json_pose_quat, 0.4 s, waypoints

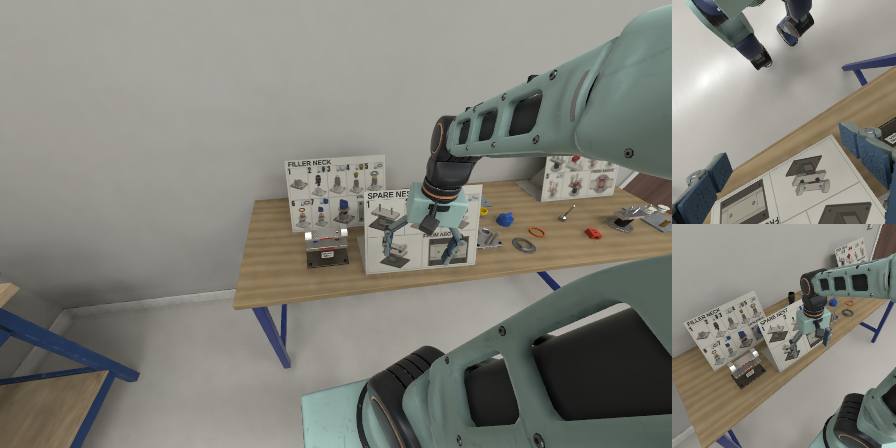R 297 -137 276, 0 0 -100, 39 92 0, 122. Base. Head -12 43. Camera 1 118 696, 72 -15 -68, -20 -98 0
{"arm": {"position": [0.297, -0.137, 0.276], "rotation": [0.000, -0.199, -0.980, 0.002], "gripper": 0.122}, "base": [0.000, 0.000, 0.000], "head": [-0.202, 0.751]}

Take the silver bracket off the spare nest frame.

{"arm": {"position": [0.324, -0.088, 0.276], "rotation": [0.001, -0.319, -0.948, 0.001], "gripper": 0.114}}
